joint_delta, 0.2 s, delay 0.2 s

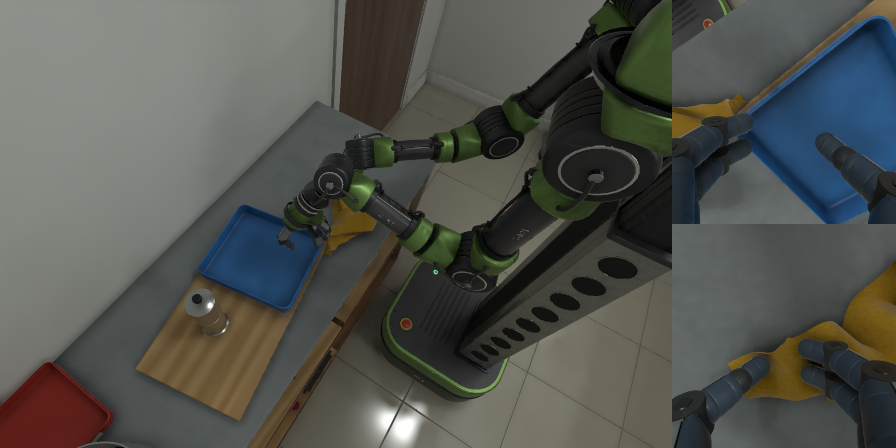R joints -40 19 69 -40 -91 -86, 508 41 24, 0 -1 -100, -59 81 -1, 23, tips 0 -20 144, 12 20 146, -12 20 146. L joints 9 -2 116 -28 -85 -138, 472 333 143, 0 0 -100, 56 83 0, 50, tips 0 34 145, 12 -33 146, -12 -33 147. Torso joints 655. Base. Camera 184 694 978, 26 -45 -85, -84 -55 4

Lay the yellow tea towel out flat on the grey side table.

R500500500500500500485t500507498i500494499m500495499 L500500500500500500501t500500500i500500500m500500500 B500500500
